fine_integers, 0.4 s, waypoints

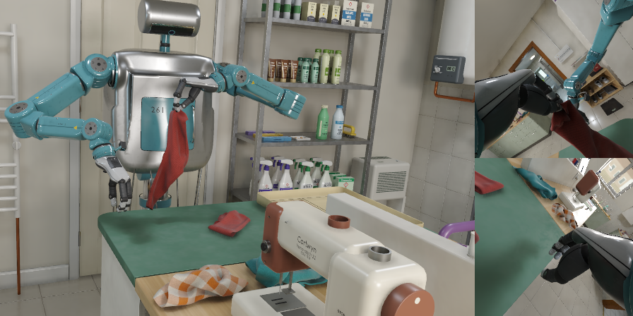R 463 -249 957, 0 0 -100, 96 29 0, 36, tips 15 22 124, 21 72 126, 4 72 126. L 371 -56 1225, 7 -54 -84, -10 83 -55, 0, tips 13 -41 125, 22 -48 125, 2 -48 125. Base. Camera 1829 -558 1417, -88 43 -21, 43 90 7
46348,-24898,95748,18751,25206,7,3550,1495,2150,12436,2136,7167,12552,388,7233,12553,37077,-5619,122499,-1852,29735,-8822,0,1340,-4063,12489,2183,-4802,12495,215,-4775,12453,0,0,0

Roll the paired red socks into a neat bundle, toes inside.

46290,-24854,95716,18818,25167,18,3537,1493,2114,12456,2125,7230,12553,380,7220,12505,37410,-10756,125999,-1819,29432,-9727,0,1900,-7506,10782,1768,-2593,11320,474,-3911,11953,-2,-38,0
